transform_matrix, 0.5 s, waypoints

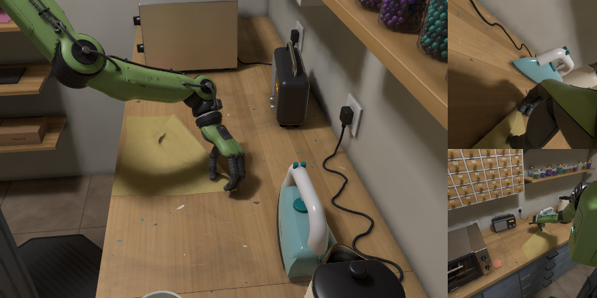R 286 -638 16, -34 -5 -94, 2 -100 5, 44, tips 14 17 124, 21 76 125, 4 76 125, -13 77 122. Camera -327 -1134 692, 63 51 -59, 63 -78 0
matrix: 0.942 0.015 -0.336 0.286 -0.003 -0.998 -0.055 -0.638 -0.337 0.053 -0.940 0.016; gripper: 0.044; thumb: 0.014 0.017 0.124; index: 0.021 0.076 0.125; middle: 0.004 0.076 0.125; ring: -0.013 0.077 0.122

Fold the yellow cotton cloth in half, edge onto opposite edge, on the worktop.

matrix: 0.943 0.014 -0.333 0.285 -0.005 -0.999 -0.054 -0.636 -0.333 0.053 -0.941 0.012; gripper: 0.041; thumb: 0.016 0.021 0.124; index: 0.021 0.074 0.125; middle: 0.004 0.075 0.125; ring: -0.013 0.071 0.122
